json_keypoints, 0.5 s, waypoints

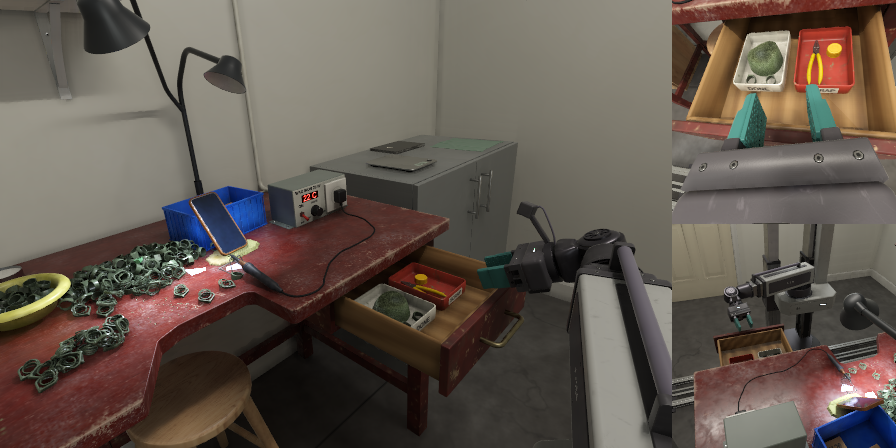R 331 -366 773, 90 19 -39, 20 -98 0, 46. Camera 72 287 1147, 66 -65 -37, -71 -70 -6
{"arm": {"points": [222.9, -388.7, 820.3, 324.2, -334.2, 773.0, 337.5, -398.7, 773.0]}}

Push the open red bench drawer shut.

{"arm": {"points": [156.7, -412.1, 799.6, 229.9, -369.8, 713.9, 238.2, -389.4, 713.9]}}
